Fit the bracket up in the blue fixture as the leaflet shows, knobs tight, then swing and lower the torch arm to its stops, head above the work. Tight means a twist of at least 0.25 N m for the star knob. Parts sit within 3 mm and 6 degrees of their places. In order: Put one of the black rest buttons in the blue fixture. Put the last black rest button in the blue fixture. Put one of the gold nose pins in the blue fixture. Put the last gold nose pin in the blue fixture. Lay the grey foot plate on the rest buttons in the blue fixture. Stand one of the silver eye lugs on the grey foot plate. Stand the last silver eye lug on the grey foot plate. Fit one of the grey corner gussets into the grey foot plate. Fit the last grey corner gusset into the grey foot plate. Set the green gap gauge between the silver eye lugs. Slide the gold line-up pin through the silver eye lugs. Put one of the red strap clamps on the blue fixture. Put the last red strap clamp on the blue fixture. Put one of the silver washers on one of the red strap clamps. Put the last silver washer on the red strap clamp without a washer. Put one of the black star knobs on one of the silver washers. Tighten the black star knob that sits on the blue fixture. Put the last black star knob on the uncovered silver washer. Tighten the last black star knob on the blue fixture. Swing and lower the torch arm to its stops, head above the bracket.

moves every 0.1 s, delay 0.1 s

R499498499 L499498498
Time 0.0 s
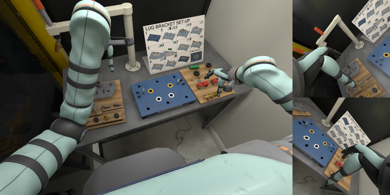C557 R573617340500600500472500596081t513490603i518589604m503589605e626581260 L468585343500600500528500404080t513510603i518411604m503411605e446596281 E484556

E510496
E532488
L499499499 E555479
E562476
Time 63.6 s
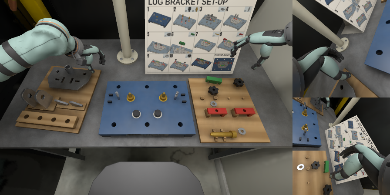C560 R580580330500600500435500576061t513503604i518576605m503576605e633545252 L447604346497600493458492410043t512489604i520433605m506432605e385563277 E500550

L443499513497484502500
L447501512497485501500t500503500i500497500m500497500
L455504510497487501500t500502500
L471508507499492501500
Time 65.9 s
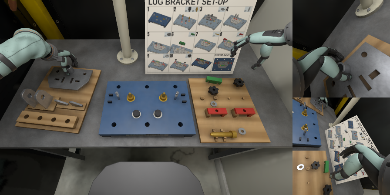C560 R580580330500600500435501576061t513503604i518576605m503576605e633545252 L414619356499599484489484402053t513494604i520428605m506428605e382566272 E500550

L501499514
L501500514t500496501
L501499513499500501500t500495501
L501500507493500501500t500494501
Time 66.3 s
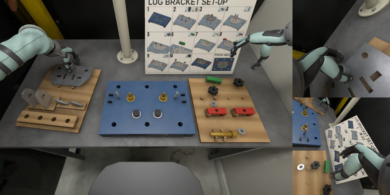C560 R580580330500600500435500576061t513503604i518576605m503576605e633545252 L415620362498599484489484402056t513497604i520428605m506428605e386567276 E500550

L500501501488500501500t500493500
L500502498486500502500t500493500
L500502497485500502500
L500501497486500502500t500494500
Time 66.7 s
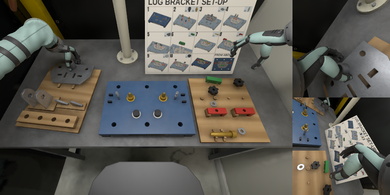C560 R580580330501600500435500576061t513503604i518576605m503576605e633545252 L415621362497594467490467406053t513494604i520428605m506428605e392566283 E500550

L500501497488500502500
L499500498492500501500
L499499499495500501500
hold
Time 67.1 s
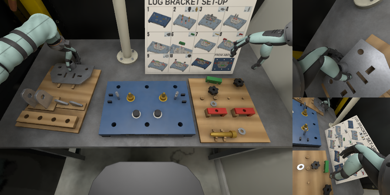C560 R580580330500600500435500576061t513503604i518576605m503576605e633545252 L414621361495588453490453412052t513493604i520428605m506428605e398565289 E500550

hold
hold
L499498498500499500500
L497498497500498500500t500497500i500503500m500503500
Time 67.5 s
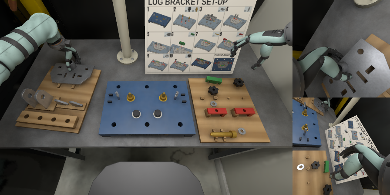C560 R580580330500600500435500576061t513503604i518576605m503576605e633545252 L415621360495588452491452413051t513492604i520428605m506428605e399565290 E500550

Lt500499500i500505500m500505500
Lt499501500
Lt499501500i500505500m500505500
Li500505500m500505500
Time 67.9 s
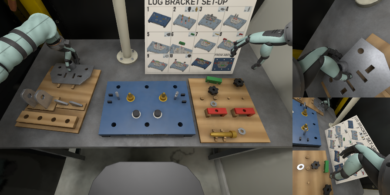C560 R580580330500600500435500576061t513503604i518576605m503576605e633545251 L414621360495588452492452413047t514492604i520433605m506433605e398565289 E500550

Li500505500m500505500
Li500505500m500505500
Li500501500m500505500
Lt500493500i499503499m499503499
Lt501479497i499509498m499508497
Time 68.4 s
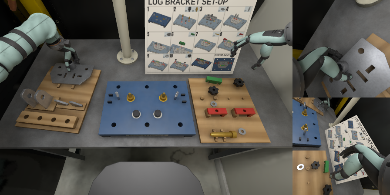C560 R580580330500600500435501576061t513503604i518576605m503576605e633545251 L414621360495588452492452413043t513493604i520437606m506438606e398565289 E500550

Lt502467493i498515496m499513495
Lt502467491i498517496m499516494
Lt501471492i498521494m499519493
L499496498t501478494i498523494
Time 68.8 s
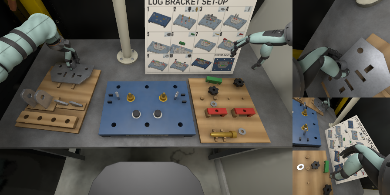C560 R580580330500600500435501576061t513503604i518576605m503576605e633545251 L414621360495588452492452413028t514478602i520436605m505439605e398565288 E500550

L499493497t501481495
L499489497
L500486497
L501483498499500500500
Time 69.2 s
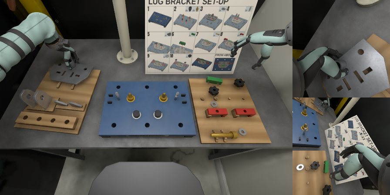C560 R580580330501600500435501576061t513503604i518576605m503576605e633545250 L414620359496588452492452413026t512478602i521437605m505441604e397564287 E500550

L501483499
L501482500
L501486500i497524494
hold
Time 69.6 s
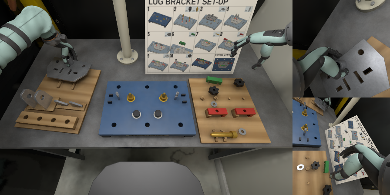C560 R580580330501600500435501576061t513503604i518576605m503576605e633545251 L414615359496588452492452413025t512478602i521437605m505442604e397562288 E500550

hold
hold
hold
hold
L501494497
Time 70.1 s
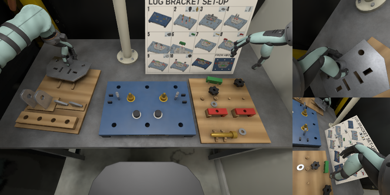C560 R580580330501600500435501576061t513503604i518576605m503576605e633545250 L414615359496588452492452413025t512478602i522437605m505442604e397562288 E500550

L501494497498500501500
L501494498
L501494499499500500500
hold
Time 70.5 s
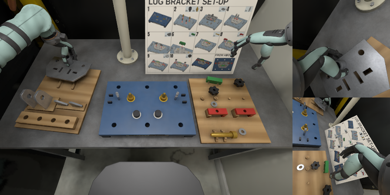C560 R580580330501600500435501576061t513503604i518576605m503576605e633545251 L414615359495587451492451413025t512478602i522437605m505442604e397562288 E500550

L501493498t503481495i496524493
L501486498
L503477498
L508469495
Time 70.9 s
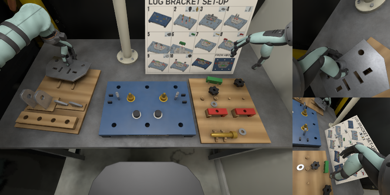C560 R580580330501600500435501576061t513503604i518576605m503576605e633545250 L414613359496587451492451413025t513478602i521437605m505442604e396561288 E500550

L514466492499499501500
L521468488499498501500
L529473485499498500500
L533479483499497500500
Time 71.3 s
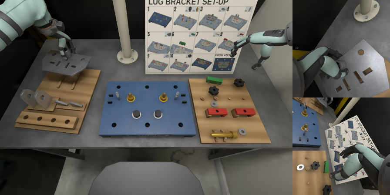C560 R580580330501600500435501576061t513503604i518576605m503576605e633545250 L420602356496588452494452413025t513478602i520437605m504442604e394555287 E500550

L535485483499497500500
L536490482499497500500
L536493481499497499500
L536495481499497499500
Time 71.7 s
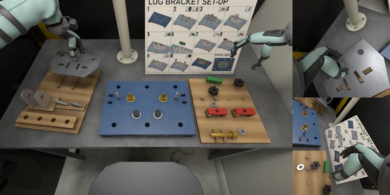C560 R580580330501600500435501576061t513503604i518576605m503576605e633545251 L435597349498588452497452412025t513478602i520438605m504442604e393552287 E500550

L537495481499497500500
L536495481499497500500
L536494481
L536495481499498499500
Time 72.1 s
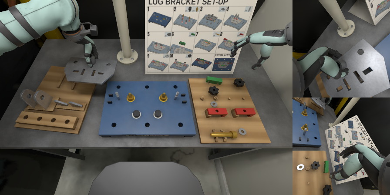C560 R580580330501600500435501576061t513503604i518576605m503576605e633545251 L451597341500588453501453412025t513478602i520438605m504442604e396551289 E500550

L536495482499497499500
L536495482499497500500
L535494481499497500500e519501512
L535495481499497500500e520502511
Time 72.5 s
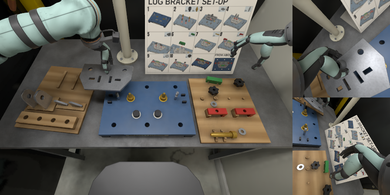C560 R580580330501600500435501576061t513503604i518576605m503576605e633545251 L467597333502588453504453412025t513478602i520438605m504442604e402550294 E500550

L535495482499497500500t501482495i497524492e522497512
L535494482499498500500e524495512
L534495481499498500500e525496511
L534495482500497499500e526495510
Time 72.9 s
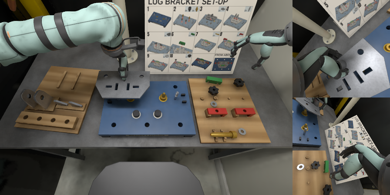C560 R580580330500600500435501576061t513503604i518576605m503576605e633545251 L483597325504588453508453412025t513478602i520439605m504443604e412549299 E500550

L534497482499497499500e528496510
L529501484499498500500e526499508
L523505487500498500500e521503505
L514508491e514507503
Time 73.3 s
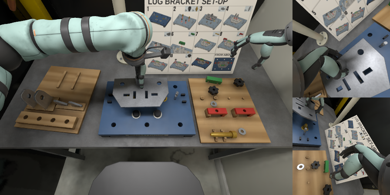C560 R579580330500600500435501576061t513503604i518576605m503576605e633545251 L498598318506589454511454412025t513478602i520439604m504443604e423548303 E500550

L506508495e507509501
L501504498e503506500
L500500499e501503500
Le501502500
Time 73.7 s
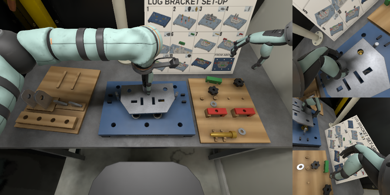C560 R579580330500600500435501576061t513503604i518576605m503576605e633545251 L502604316507589455512454412025t513478602i520439604m504443604e427551304 E500550

hold
hold
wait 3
L498495500
L497495500
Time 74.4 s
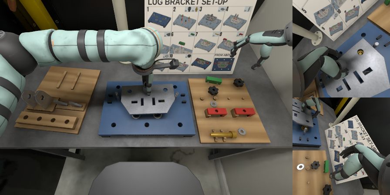C560 R579580330500600500435501576061t513503604i518576605m503576605e633545251 L502604316507589455512454412025t513478602i520439604m504443604e427552304 E500550

hold
hold
hold
L498497499499501500500
L498499499499503500500
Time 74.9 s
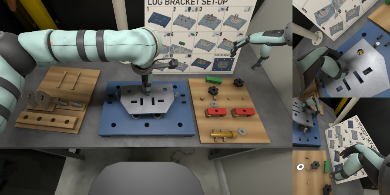C560 R579580330500600500435501576061t513503604i518576605m503576605e633545251 L502604316507589455512454412025t513478602i520439604m504443604e427552304 E500550

L498502499
L498505499
L499506499
L499506499
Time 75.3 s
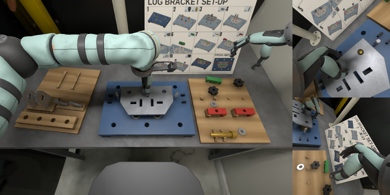C560 R579580330500600500435501576061t513503604i518576605m503576605e633545251 L501607316506589454510454412024t513478602i520439604m504443604e427555303 E500550

L499506499
L499505499
L499502499
L499500499t501482496m501514494
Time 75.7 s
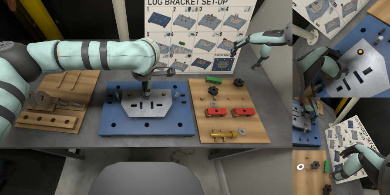C560 R579580330500600500435501576061t513503604i518576605m503576605e633545251 L501612316506589454510454412024t513478602i520440604m504443604e427558303 E500550

hold
hold
hold
L499496499500500499500m499513496
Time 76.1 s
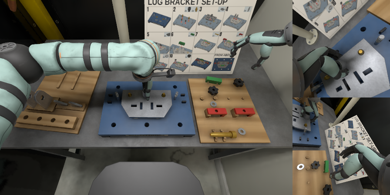C560 R579580330500600500435500576061t513503604i518576605m503576605e632545251 L501613316505588454510453412025t513479602i520440604m506443604e427558303 E500550

L499500498501500499500t500490498i498512497m499507498
Lt501500500i500501500m500501500
L498498498t500501500i500499500m500499500
L498497499t500501500i500499500m501499499
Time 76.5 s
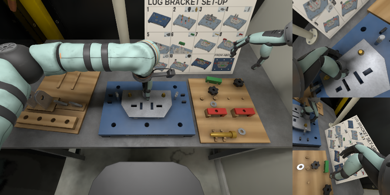C560 R579580330500600500435500576061t513503604i518576605m503576605e633545251 L502613316506588454510453412027t513480602i520438605m506442604e427559303 E500550

L499496501m500500499
L499495502t500501500i500499500m500500499
L498495502t500506501i500495500m500493500
L498494502t500514501i500488500m500485500
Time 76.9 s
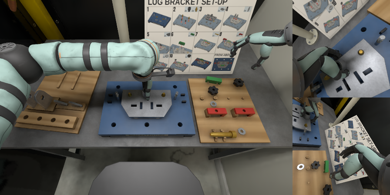C560 R579580330500600500435500576061t513503604i518576605m503576605e633545251 L501613317506588454510453412032t513482602i521435605m506440604e427559303 E500550

L499494502t499510502i499493501m500489501
L499495502t500512501i499491500m499487500
L499496501t500503500i500499500m499496500
L499496501t500506500i500494500m499494500
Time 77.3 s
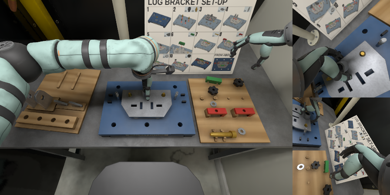C560 R579580330500600500435500576061t513503604i518576605m503576605e633545251 L501611318506589454510454412057t513495604i520425605m506425605e427558303 E500550

L499496501t500507500i500493500m500494500
L499497501i500494500
L499493500
L499484500
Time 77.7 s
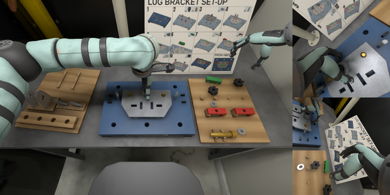C560 R579580330500600500435500576061t513503604i518576605m503576605e633545251 L501610319506589454510454412070t513502604i520419605m505419605e427557304 E500550

L499479499
L499479498
L499484499
L499492499
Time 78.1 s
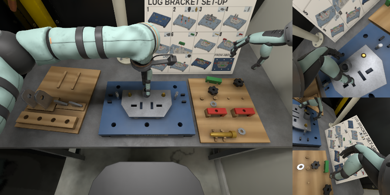C560 R579580330500600500435500576061t513503604i518576605m503576605e633545251 L501602319506589454510454412072t513503604i520419605m505418605e427551304 E500550

L499497499
hold
hold
R499496498 L499496499
R499491498e499495501 L499491499e501484498
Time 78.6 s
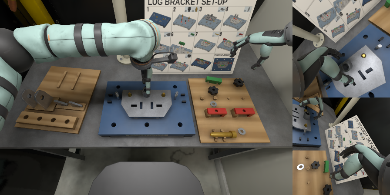C560 R579580330500600500435500576061t513503604i518576605m503576605e633545251 L501601319506589454510454412072t513503604i520419605m505418605e427550304 E500550

R499484498501500500500e499488500 L499485498501500500500e502470496
R499478497e498484500 L499478498e502465494
R499475497e498483501 L499475498e503464493
R499472499e497481502 L499473499e503464492
